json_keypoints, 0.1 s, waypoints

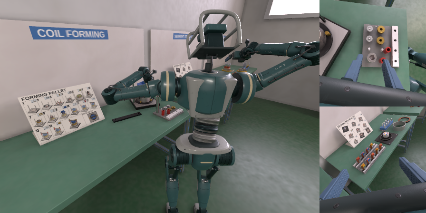R 403 -321 444, 89 0 -47, 1 -100 0, 110. L 344 271 202, 33 -42 -85, -79 -62 0, 42. Base. Camera -742 275 599, 90 -3 -43, -2 -100 2
{"right": {"points": [296.4, -321.2, 500.3, 402.2, -255.7, 444.4, 403.0, -385.7, 444.6]}, "left": {"points": [304.2, 321.6, 303.6, 319.3, 251.9, 202.2, 368.3, 290.6, 202.2]}, "base": [0.0, 0.0, 0.000]}

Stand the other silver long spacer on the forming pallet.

{"right": {"points": [296.8, -321.3, 500.4, 402.0, -256.3, 442.8, 403.2, -386.2, 444.8]}, "left": {"points": [314.7, 308.0, 271.7, 330.3, 238.2, 170.4, 378.9, 277.4, 170.1]}, "base": [-0.3, 0.5, 0.000]}
